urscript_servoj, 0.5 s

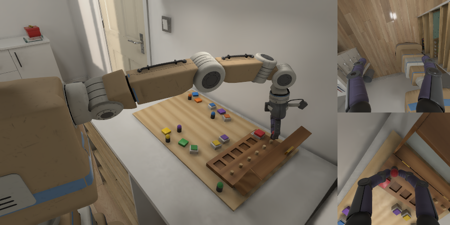R joints 32 104 -113 25 -32 65 -88, -87 -857 75, -10 -13 -99, -78 63 0, 14, tips 0 -14 145, 0 16 146. L joints 143 10 -147 68 -73 62 -139, 453 279 250, 0 0 -100, 0 -100 0, 126, tips 0 75 146, 0 -74 147. Torso joints 466. Base. Camera -452 -269 577, 75 -32 -58, -40 -92 -1
servoj([0.5566, 1.8213, -1.9691, 0.4427, -0.5605, 1.1367, -1.5323]) # right
rq_move(227) # right
set_thumb([0.000, -0.014, 0.145]) # right
set_index([0.000, 0.016, 0.146]) # right
servoj([2.4962, 0.1669, -2.5582, 1.1933, -1.2811, 1.0807, -2.4207]) # left
rq_move(0) # left
set_thumb([0.000, 0.075, 0.146]) # left
set_index([0.000, -0.074, 0.147]) # left
set_torso([0.466])
set_base([0.000, 0.000, 0.0000])

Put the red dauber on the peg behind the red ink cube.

servoj([0.5616, 1.8216, -1.9492, 0.4668, -0.5870, 1.0956, -1.5503]) # right
rq_move(255) # right
set_thumb([0.000, 0.000, 0.139]) # right
set_index([0.000, -0.005, 0.136]) # right
servoj([2.4962, 0.1663, -2.5576, 1.1934, -1.2813, 1.0800, -2.4199]) # left
set_base([0.000, 0.000, 0.0003])
